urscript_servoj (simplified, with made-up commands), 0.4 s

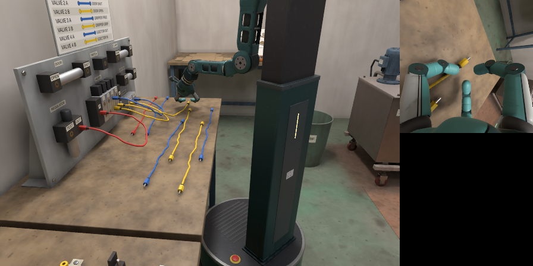R joints -14 -4 91 5 -49 103, 476 21 840, 47 -46 -75, -33 -88 33, 32, tips 0 -24 136, 21 12 136, -21 12 136. Torso joints 795. Base. Camera -690 864 1290, 71 -56 -42, -62 -78 -2
servoj([-0.2424, -0.0693, 1.5841, 0.0893, -0.8568, 1.8023])
rq_move(200)
set_thumb([0.000, -0.024, 0.136])
set_index([0.021, 0.012, 0.136])
set_middle([-0.021, 0.012, 0.136])
set_torso([0.795])
set_base([0.000, 0.000, 0.0000])

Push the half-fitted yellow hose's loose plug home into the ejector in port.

servoj([-0.2181, -0.0070, 1.4359, 0.0798, -0.7656, 1.8262])
rq_move(199)
set_index([0.020, 0.012, 0.136])
set_middle([-0.020, 0.012, 0.137])
set_base([0.000, 0.000, -0.0001])
